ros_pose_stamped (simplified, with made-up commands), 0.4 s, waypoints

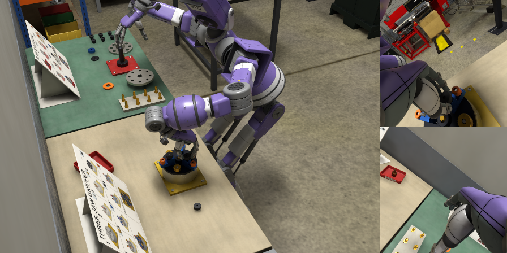R 422 -156 332, 0 0 -100, 100 0 0, 96, tips 15 -12 123, 21 106 124, 4 106 125, -13 107 122. L 427 390 120, 0 0 -100, 100 -5 0, 21, tips 14 -28 124, 24 -64 126, 4 -63 125, -10 -43 56. Base. Camera 888 1447 1211, -32 -70 -64, -90 43 -2
right_pose: {position: {x: 0.4217, y: -0.1558, z: 0.3319}, orientation: {x: -0.707, y: -0.707, z: 0.001, w: 0.000}}
right_gripper: {position: 0.0960}
right_thumb: {thumb_x: 0.0149, thumb_y: -0.0119, thumb_z: 0.1231}
right_index: {index_x: 0.0211, index_y: 0.1056, index_z: 0.1242}
right_middle: {middle_x: 0.0039, middle_y: 0.1062, middle_z: 0.1253}
right_ring: {ring_x: -0.0126, ring_y: 0.1067, ring_z: 0.1216}
left_pose: {position: {x: 0.4265, y: 0.3905, z: 0.1201}, orientation: {x: -0.726, y: -0.688, z: 0.000, w: 0.001}}
left_gripper: {position: 0.0209}
left_thumb: {thumb_x: 0.0139, thumb_y: -0.0276, thumb_z: 0.1243}
left_index: {index_x: 0.0240, index_y: -0.0642, index_z: 0.1257}
left_middle: {middle_x: 0.0044, middle_y: -0.0627, middle_z: 0.1254}
left_ring: {ring_x: -0.0100, ring_y: -0.0430, ring_z: 0.0558}
base: {forward: 0.0000, left: 0.0000, turn_left: 0.000}

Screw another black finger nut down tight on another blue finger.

left_pose: {position: {x: 0.4256, y: 0.3904, z: 0.1221}, orientation: {x: -0.401, y: -0.916, z: -0.001, w: 0.001}}
left_gripper: {position: 0.0317}
left_thumb: {thumb_x: 0.0146, thumb_y: -0.0225, thumb_z: 0.1239}
left_index: {index_x: 0.0240, index_y: -0.0708, index_z: 0.1252}
left_middle: {middle_x: 0.0045, middle_y: -0.0692, middle_z: 0.1247}
left_ring: {ring_x: -0.0100, ring_y: -0.0420, ring_z: 0.0593}
base: {forward: -0.0001, left: 0.0000, turn_left: 0.000}
